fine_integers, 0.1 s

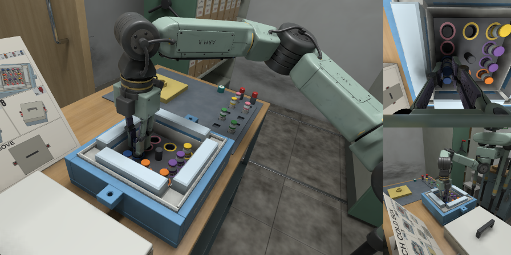R 761 115 892, 0 0 -100, -100 0 0, 20. Base. Camera 488 452 1260, 31 -75 -58, -87 -47 13
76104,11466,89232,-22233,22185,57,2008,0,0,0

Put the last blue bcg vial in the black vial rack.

76093,11457,87962,-22234,22186,32,1429,15,-5,0
